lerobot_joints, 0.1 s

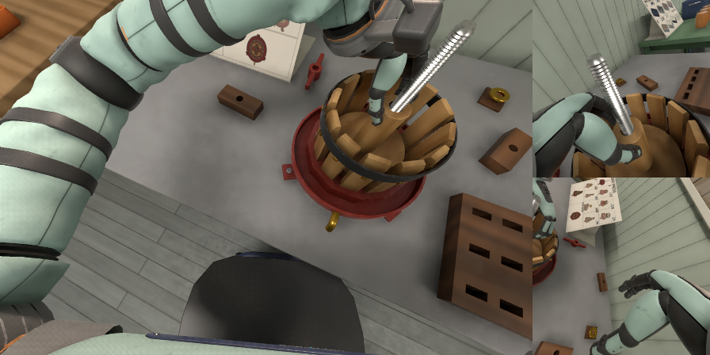R joints 95 109 -22 106 149 -122 50, 441 -376 366, 7 -19 -98, 93 38 -1, 76, tips 13 -5 104, 20 83 105, 5 83 105. L joints 100 28 -47 106 103 -88 81, 432 -146 181, -33 -28 -90, -64 77 0, 31, tips 13 -17 105, 20 -61 105, 6 -61 104. Torso joints 94. Base. Camera 242 4 397, 35 5 -93, 7 -100 -3
{"right_j1.pos": 95.2, "right_j2.pos": 108.8, "right_j3.pos": -22.2, "right_j4.pos": 105.9, "right_j5.pos": 149.3, "right_j6.pos": -121.6, "right_j7.pos": 49.7, "right_grip.pos": 94, "right_thumb_x.pos": 12.8, "right_thumb_y.pos": -5.2, "right_thumb_z.pos": 104.3, "right_index_x.pos": 20.2, "right_index_y.pos": 83.3, "right_index_z.pos": 105.1, "right_middle_x.pos": 5.0, "right_middle_y.pos": 83.1, "right_middle_z.pos": 105.4, "left_j1.pos": 100.0, "left_j2.pos": 27.6, "left_j3.pos": -46.8, "left_j4.pos": 106.3, "left_j5.pos": 102.9, "left_j6.pos": -88.1, "left_j7.pos": 80.6, "left_grip.pos": 38, "left_thumb_x.pos": 13.1, "left_thumb_y.pos": -17.3, "left_thumb_z.pos": 104.8, "left_index_x.pos": 20.3, "left_index_y.pos": -61.0, "left_index_z.pos": 105.3, "left_middle_x.pos": 5.6, "left_middle_y.pos": -60.6, "left_middle_z.pos": 104.5, "t1.pos": 93.8, "forward.pos": 0.0, "left.pos": 0.0, "turn_left.pos": 0.0}

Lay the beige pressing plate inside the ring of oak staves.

{"right_j1.pos": 92.8, "right_j2.pos": 107.4, "right_j3.pos": -23.3, "right_j4.pos": 105.6, "right_j5.pos": 145.2, "right_j6.pos": -117.3, "right_j7.pos": 49.6, "right_grip.pos": 82, "right_thumb_x.pos": 12.8, "right_thumb_y.pos": 0.8, "right_thumb_z.pos": 104.2, "right_index_x.pos": 20.2, "right_index_y.pos": 77.3, "right_index_z.pos": 105.1, "right_middle_x.pos": 5.0, "right_middle_y.pos": 78.1, "right_middle_z.pos": 105.4, "left_j1.pos": 99.9, "left_j2.pos": 27.5, "left_j3.pos": -46.9, "left_j4.pos": 106.5, "left_j5.pos": 102.6, "left_j6.pos": -88.0, "left_j7.pos": 80.8, "left_grip.pos": 20, "left_thumb_x.pos": 13.1, "left_thumb_y.pos": -21.3, "left_thumb_z.pos": 104.8, "left_index_x.pos": 20.3, "left_index_y.pos": -59.0, "left_index_z.pos": 105.3, "left_middle_x.pos": 5.6, "left_middle_y.pos": -59.6, "left_middle_z.pos": 104.5, "t1.pos": 93.7, "forward.pos": 0.0, "left.pos": 0.0, "turn_left.pos": 0.0}
